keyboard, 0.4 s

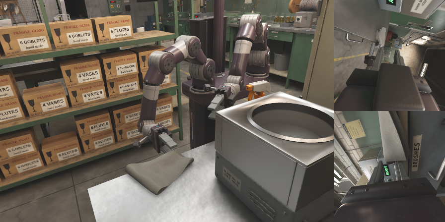R -12 480 656, 49 -2 -87, 2 100 -2, 33. L 143 387 751, -56 18 -81, -10 -98 -14, 30. Camera 1351, -3 44 90, 100 7 0

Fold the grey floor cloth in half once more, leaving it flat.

R> d2 r2 s5 i14 j7
